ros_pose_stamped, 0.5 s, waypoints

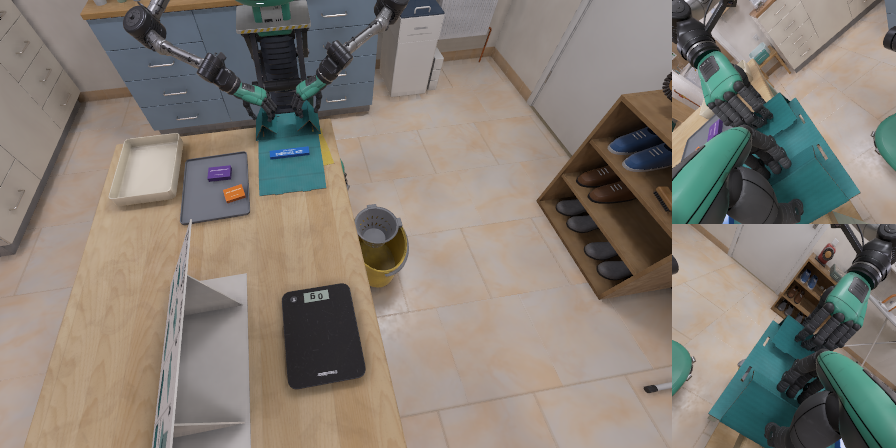R 430 -73 933, 0 3 -100, 0 100 3, 37, tips 15 21 124, 21 73 125, 4 74 125, -13 73 122, -28 75 109. L 430 89 934, 0 -4 -100, 1 100 -4, 37, tips 15 -21 124, 21 -73 125, 4 -74 126, -13 -73 121, -28 -75 110. Base. Camera 1391 65 1657, -55 6 -83, 14 99 -2
right_pose: {position: {x: 0.4305, y: -0.0732, z: 0.9329}, orientation: {x: 0.001, y: -1.000, z: -0.015, w: 0.002}}
right_gripper: {position: 0.0370}
right_thumb: {thumb_x: 0.0152, thumb_y: 0.0214, thumb_z: 0.1244}
right_index: {index_x: 0.0211, index_y: 0.0729, index_z: 0.1253}
right_middle: {middle_x: 0.0044, middle_y: 0.0739, middle_z: 0.1255}
right_ring: {ring_x: -0.0125, ring_y: 0.0729, ring_z: 0.1216}
right_little: {little_x: -0.0278, little_y: 0.0751, little_z: 0.1091}
left_pose: {position: {x: 0.4297, y: 0.0886, z: 0.9339}, orientation: {x: 0.004, y: 1.000, z: -0.018, w: 0.000}}
left_gripper: {position: 0.0375}
left_thumb: {thumb_x: 0.0149, thumb_y: -0.0210, thumb_z: 0.1245}
left_index: {index_x: 0.0210, index_y: -0.0726, index_z: 0.1255}
left_middle: {middle_x: 0.0040, middle_y: -0.0744, middle_z: 0.1259}
left_ring: {ring_x: -0.0125, ring_y: -0.0734, ring_z: 0.1213}
left_little: {little_x: -0.0277, little_y: -0.0748, little_z: 0.1095}
base: {forward: 0.0000, left: 0.0000, turn_left: 0.000}

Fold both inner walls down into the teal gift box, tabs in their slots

right_pose: {position: {x: 0.4331, y: -0.0809, z: 0.9266}, orientation: {x: 0.000, y: -0.986, z: 0.166, w: 0.000}}
right_gripper: {position: 0.0354}
right_thumb: {thumb_x: 0.0150, thumb_y: 0.0207, thumb_z: 0.1242}
right_index: {index_x: 0.0212, index_y: 0.0720, index_z: 0.1254}
right_middle: {middle_x: 0.0044, middle_y: 0.0711, middle_z: 0.1255}
right_ring: {ring_x: -0.0124, ring_y: 0.0725, ring_z: 0.1219}
right_little: {little_x: -0.0272, little_y: 0.0752, little_z: 0.1087}
left_pose: {position: {x: 0.4317, y: 0.0957, z: 0.9267}, orientation: {x: 0.003, y: 0.987, z: 0.164, w: 0.000}}
left_gripper: {position: 0.0357}
left_thumb: {thumb_x: 0.0148, thumb_y: -0.0216, thumb_z: 0.1247}
left_index: {index_x: 0.0210, index_y: -0.0723, index_z: 0.1254}
left_middle: {middle_x: 0.0040, middle_y: -0.0716, middle_z: 0.1249}
left_ring: {ring_x: -0.0118, ring_y: -0.0729, ring_z: 0.1213}
left_little: {little_x: -0.0277, little_y: -0.0750, little_z: 0.1095}
